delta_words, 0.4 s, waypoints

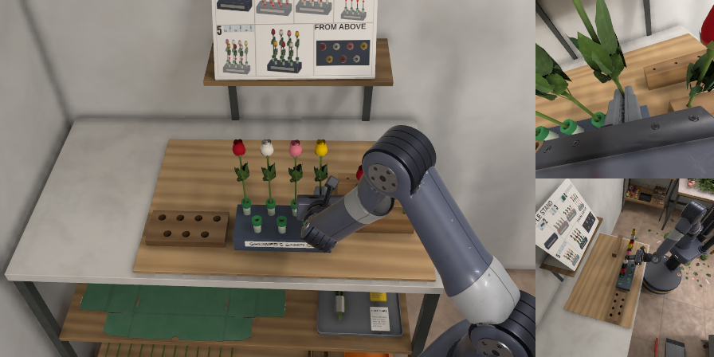R 81 1065 976, 6 41 91, 100 -1 -6, 4. Base. Camera 2014, -3 72 69, 100 5 0

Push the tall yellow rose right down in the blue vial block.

R right 1 down 1 open 22 B500500500
